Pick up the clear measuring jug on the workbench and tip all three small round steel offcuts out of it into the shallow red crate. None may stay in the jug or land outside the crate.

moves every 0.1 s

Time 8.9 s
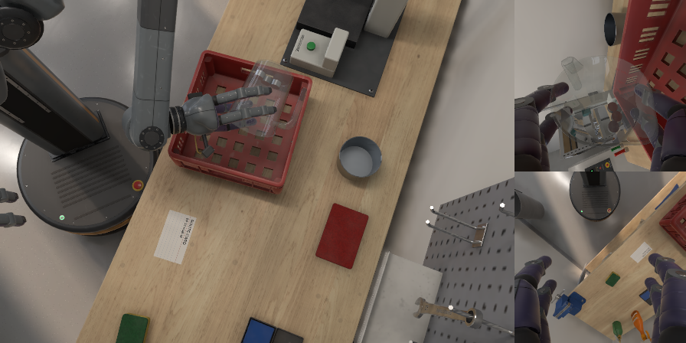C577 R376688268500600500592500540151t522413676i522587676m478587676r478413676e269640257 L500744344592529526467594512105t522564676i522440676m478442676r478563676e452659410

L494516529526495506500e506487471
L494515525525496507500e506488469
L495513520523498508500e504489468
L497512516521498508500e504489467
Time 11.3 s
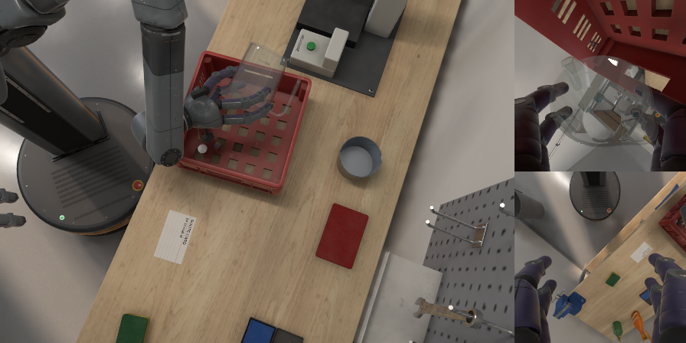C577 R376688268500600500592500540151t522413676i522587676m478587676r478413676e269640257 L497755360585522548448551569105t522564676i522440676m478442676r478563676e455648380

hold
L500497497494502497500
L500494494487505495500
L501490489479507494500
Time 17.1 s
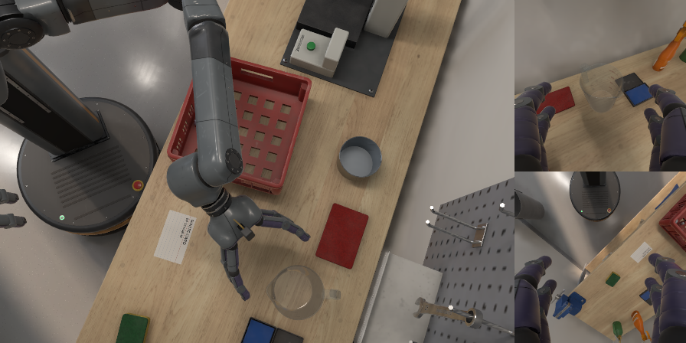C577 R376688268500600500592500540151t522413676i522587676m478587676r478413676e269640257 L506745258556561443427503432151t522588676i522412675m478412676r478588676e462704402

L493486507
L497493504
hold
hold
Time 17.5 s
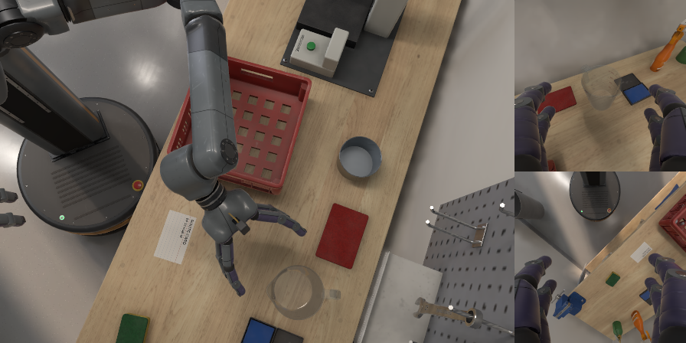C577 R376688268500600500592500540151t522413676i522587676m478587676r478413676e269640257 L504742260555561443427503432151t522588676i522412675m478412676r478588676e462707403

hold
hold
hold
hold
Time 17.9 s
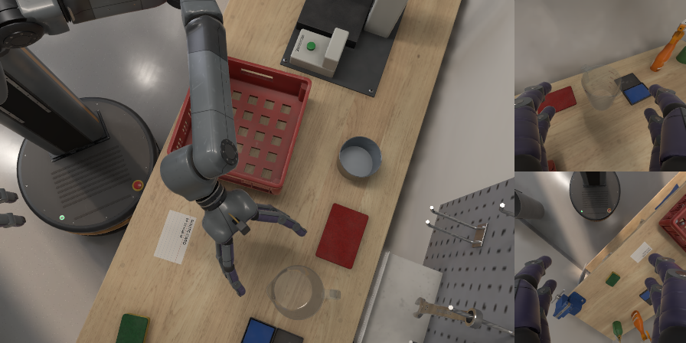C577 R375688268500600500592500540151t522413676i522587676m478587676r478413676e269640257 L504742260556561443427503432151t522588676i522412675m478412676r478588676e462707403

hold
hold
hold
hold
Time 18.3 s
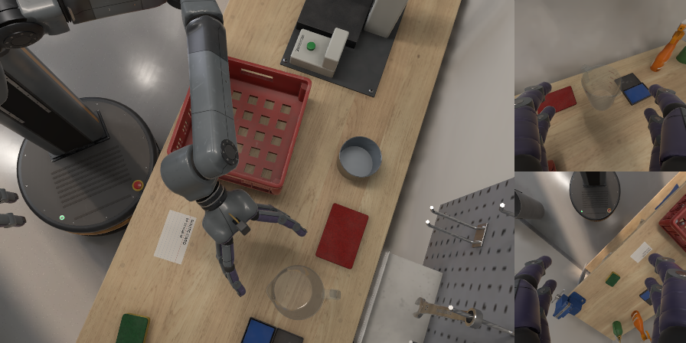C577 R376688268500600500592500540151t522413676i522587676m478587676r478413676e269640257 L504742260556561443427503432151t522588676i522412675m478412676r478588676e462707403

hold
hold
hold
hold
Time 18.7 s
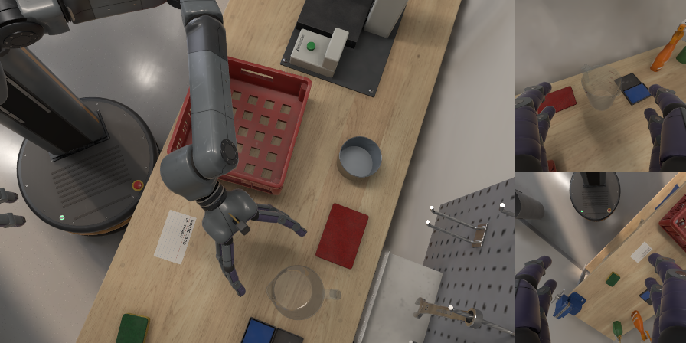C577 R376688268500600500592500540151t522413676i522587676m478587676r478413676e269640257 L504742260556561443427503432151t522588676i522412675m478412676r478588676e462707403

done
